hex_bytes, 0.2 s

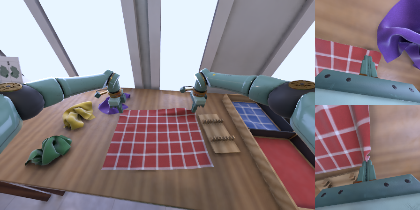R 216 450 454, 0 100 1, 0 -1 100, 2. L -218 452 449, 0 100 0, 0 0 100, 0. Base. Head 0 42. Camera 498, 0 67 74, 100 0 0

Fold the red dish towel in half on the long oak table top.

8017B87B7800800800F617FB7B87B1800800800F57800800800800800
